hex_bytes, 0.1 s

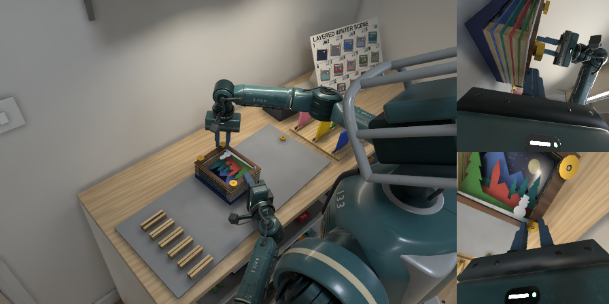R 3 795 876, 0 100 0, -100 0 8, 22. L 81 800 728, -28 5 96, -1 -100 5, 0. Base. Camera 1694, 2 69 72, 100 -3 0

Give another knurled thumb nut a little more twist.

800800800800800816FF5800800800800800800FEC800800800
